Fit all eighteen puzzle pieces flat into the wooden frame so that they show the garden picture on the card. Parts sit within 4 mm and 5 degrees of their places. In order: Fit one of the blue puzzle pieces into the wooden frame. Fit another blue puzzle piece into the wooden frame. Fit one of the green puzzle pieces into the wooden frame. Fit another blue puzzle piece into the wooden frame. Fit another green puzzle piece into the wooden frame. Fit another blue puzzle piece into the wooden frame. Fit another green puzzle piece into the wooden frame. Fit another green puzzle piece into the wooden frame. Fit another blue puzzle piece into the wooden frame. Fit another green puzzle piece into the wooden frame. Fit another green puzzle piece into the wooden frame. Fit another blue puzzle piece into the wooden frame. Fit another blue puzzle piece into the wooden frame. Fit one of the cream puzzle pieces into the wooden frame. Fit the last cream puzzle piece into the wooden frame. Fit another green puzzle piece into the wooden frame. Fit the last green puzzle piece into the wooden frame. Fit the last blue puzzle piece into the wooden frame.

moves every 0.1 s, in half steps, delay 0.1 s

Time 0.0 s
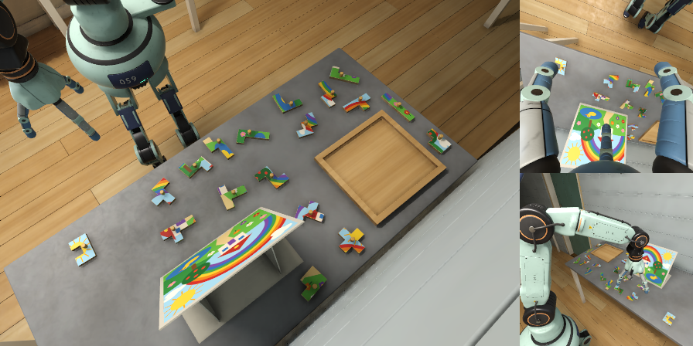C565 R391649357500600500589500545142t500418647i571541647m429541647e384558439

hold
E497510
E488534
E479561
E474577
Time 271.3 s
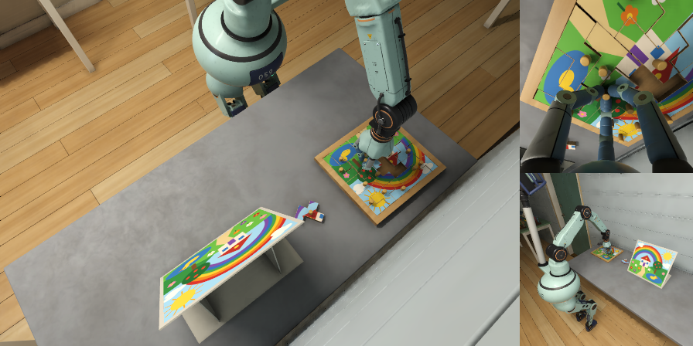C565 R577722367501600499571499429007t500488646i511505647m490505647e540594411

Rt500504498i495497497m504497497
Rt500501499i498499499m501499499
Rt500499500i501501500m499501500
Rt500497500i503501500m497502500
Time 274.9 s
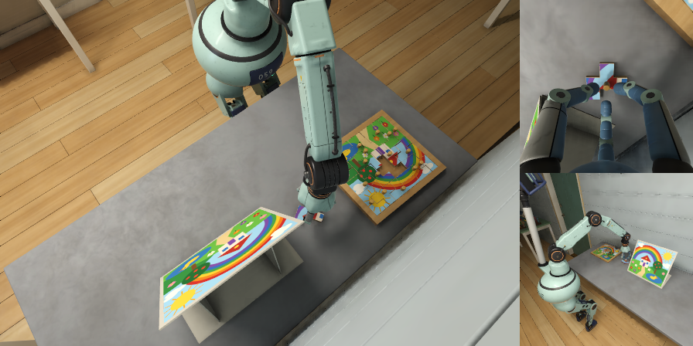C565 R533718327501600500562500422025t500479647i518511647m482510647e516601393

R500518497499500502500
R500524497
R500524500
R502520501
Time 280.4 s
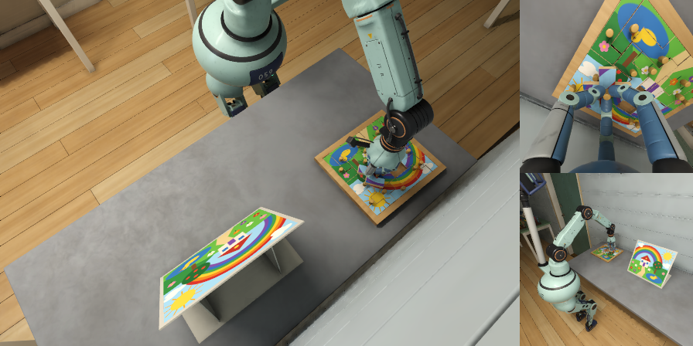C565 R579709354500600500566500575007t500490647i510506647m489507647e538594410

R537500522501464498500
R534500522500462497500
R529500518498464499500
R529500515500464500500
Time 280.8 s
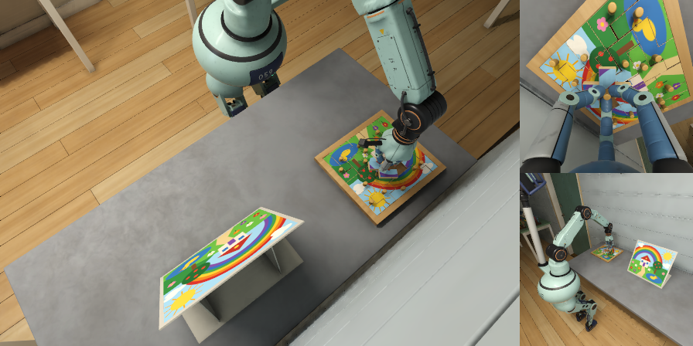C565 R587709359501600500542500591007t500490647i510506647m489507647e541594412

R526502513500464500500
R523502513500462500500
R518500512500462500500
R514500508500464500500
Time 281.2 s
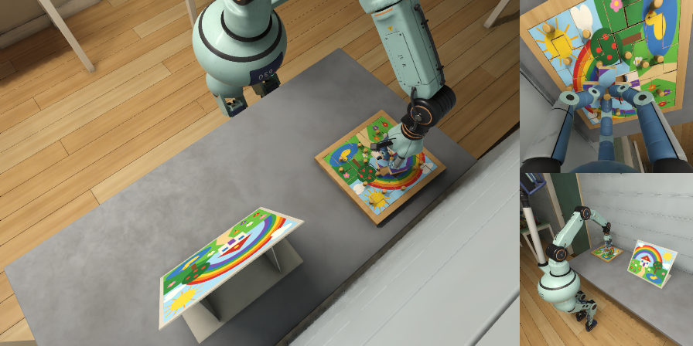C565 R592710362500600500515500599007t500490647i510506647m489507647e544596413

R511506506500466500500
R509512505500468500500m507496496
R505518504500474500500
R503522502500484500500
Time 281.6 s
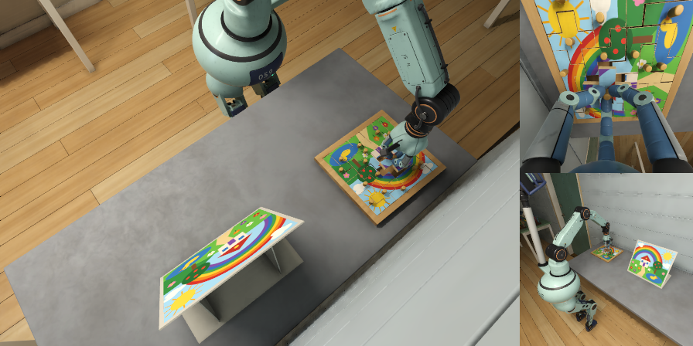C565 R594711363500600500490500599007t500489647i510506647m489506647e546597413

R502528501
R502528501498498499500
R500524500
R500518500
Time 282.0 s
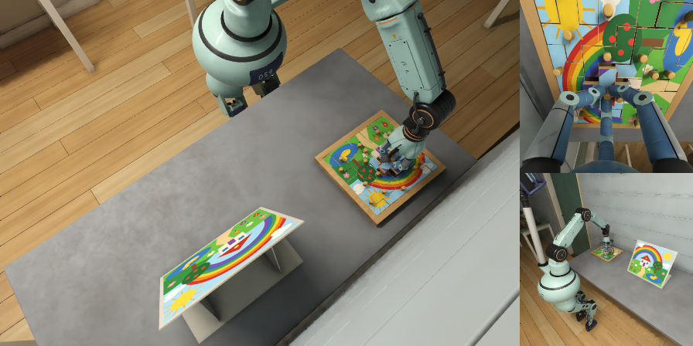C565 R595717364500600500485500599007t500489647i510506647m489506647e547600412

R500510500
hold
hold
hold
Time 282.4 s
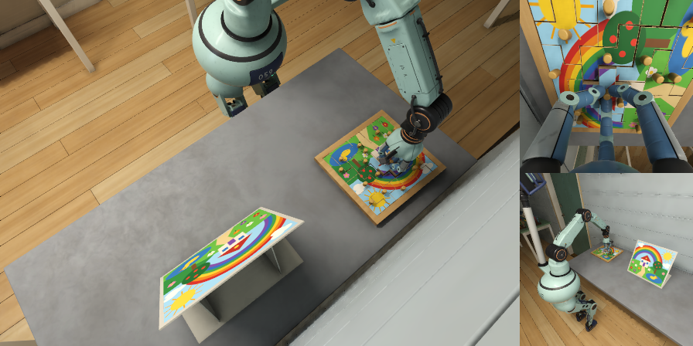C565 R595719364500600500485500599007t500489647i510506647m489506647e547601412

R501500498503502500500
R501502498503504500500
R501504498503504500500
hold
R500502500
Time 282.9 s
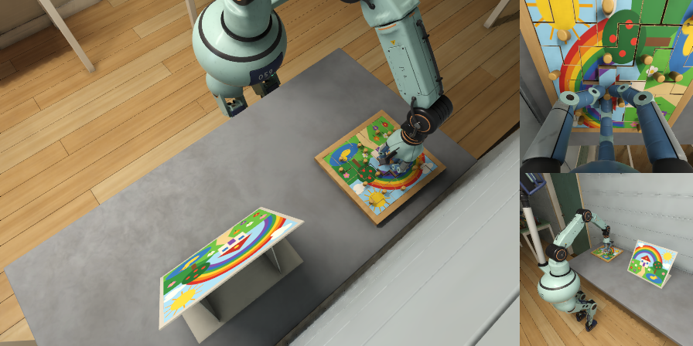C565 R595720364501600502487499599007t500489647i510506647m489506647e547602411

R500504500
hold
R500502500
R500504500
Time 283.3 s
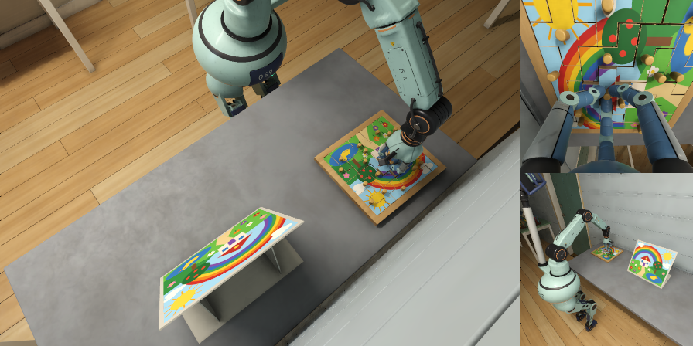C565 R595720364501600502487499599007t500489647i510506647m489506647e547603411

R500508500
R500508500
hold
hold
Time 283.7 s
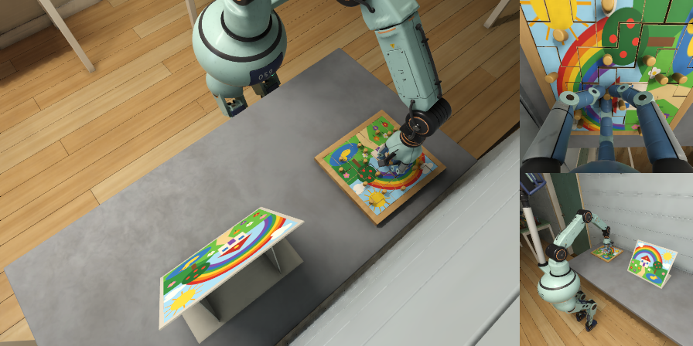C565 R595722364501600502487498599007t500489647i510506647m489506647e548604411

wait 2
R501500498500502500500
R501502498
hold
R500502500
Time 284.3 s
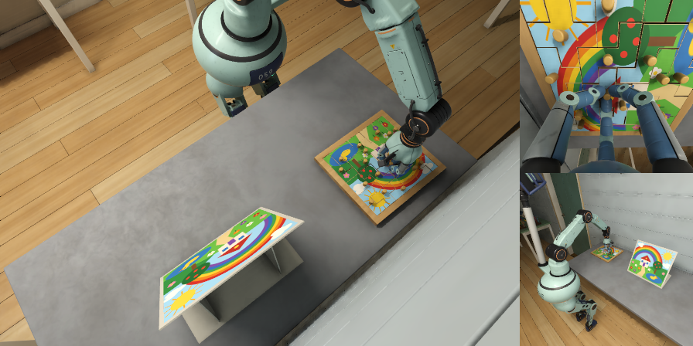C565 R595722363501600502488498599007t500489647i510506647m489506647e548604411

hold
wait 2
Rt500503499i496498498m504498498
Rt500501500i499500500m501500500
Rt500498500i502501500m498501500
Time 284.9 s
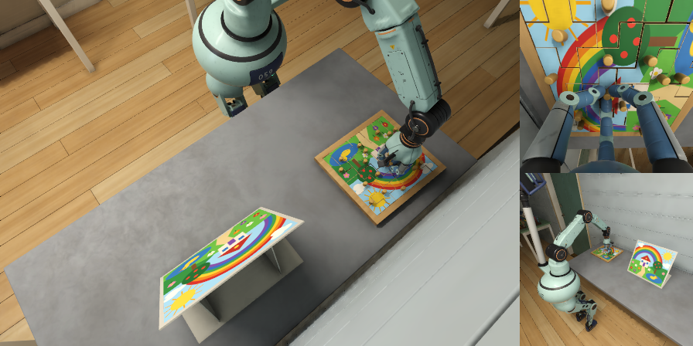C565 R595722363501600502488499599008t500489647i511507647m489506647e548604411

Rt500496500i504502500m496502500
Rt500489499i508504499m492505499
Rt500491499m494504499
Ri504502500m496502500
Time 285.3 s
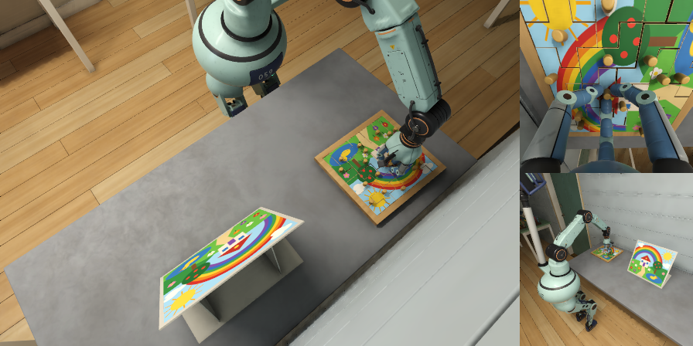C565 R595722363501600502488499599021t500482647i516509647m484510647e548604411

Rt500499500
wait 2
R500492500
R500480500
R500462500
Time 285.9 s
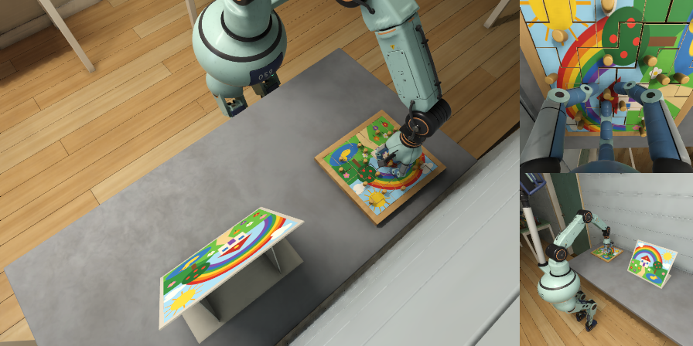C565 R595721363501600502488499599027t500479647i519511647m481511647e547603411

R500450500
R500444500
R498446499
R498466499
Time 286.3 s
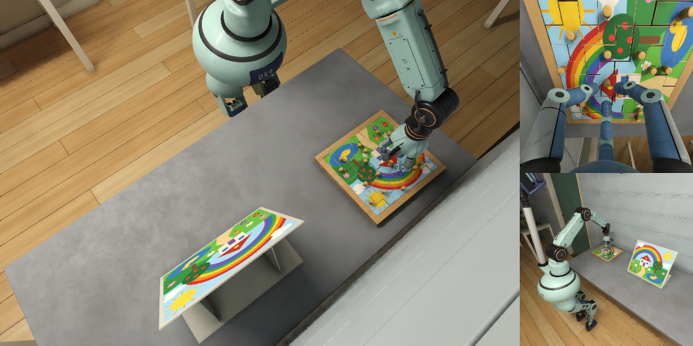C565 R595710363501600501488499599027t500479647i519511647m481511647e545596414

hold
hold
hold
R493498502500506500500t500488500i510506500m490506500
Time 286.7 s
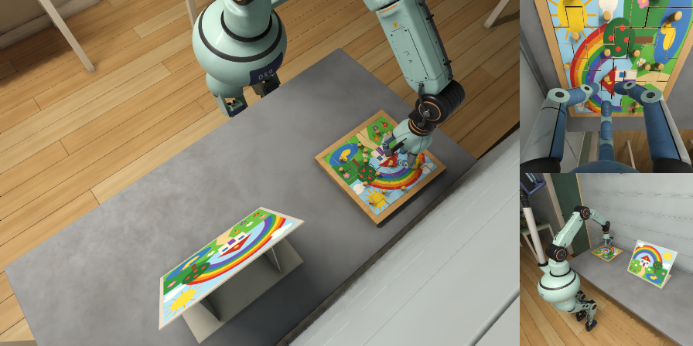C565 R595707363501600502488499599027t500479647i519511647m481511647e544595414

R485496503500512500500t500476500i520512500m480512500
R469490506500518500500t500468500i529517500m472516500
R454484509500524500500t500465499i532519499m468519499
R437480511500526500500t500463499i534519499m466519499
